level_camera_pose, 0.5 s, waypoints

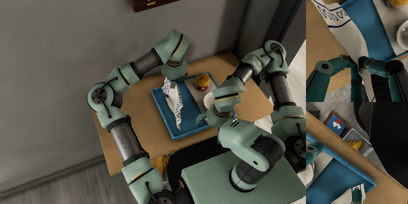R 199 888 437, 0 100 0, -85 0 -52, 116, tips 0 -66 147, 57 33 147, -57 33 147. L 43 783 601, 1 99 13, 93 -6 37, 0, tips 0 10 145, 7 -2 144, -3 -3 142. Base. Camera 1006, -4 84 54, 100 5 0
R550722359500600500415500448116t500500500i500500500m500500500 L511696400501599513593494537000t500500500i500500500m500500500 B500500500

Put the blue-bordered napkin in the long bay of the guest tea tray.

R550722359500600500415500448117 L511700400502599513593494537000t500492496i487505492m508506495
